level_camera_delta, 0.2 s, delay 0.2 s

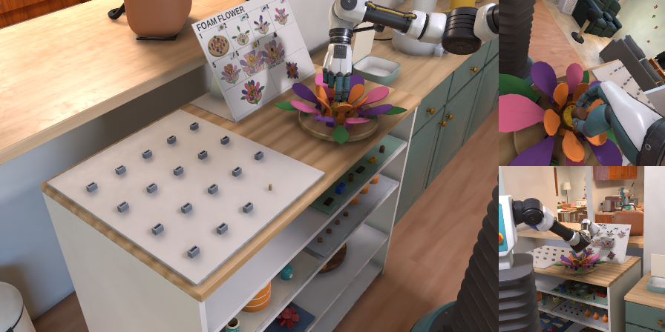R 246 684 1266, 0 100 0, -17 0 -98, 23, tips 16 27 124, 24 64 125, 6 65 125, -10 43 56, -22 41 51. Base. Camera 774, -1 59 81, 100 2 0

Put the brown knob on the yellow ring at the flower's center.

R500504499499499500485t501515496i499493498m500493497r500500500l501500500 B500500500
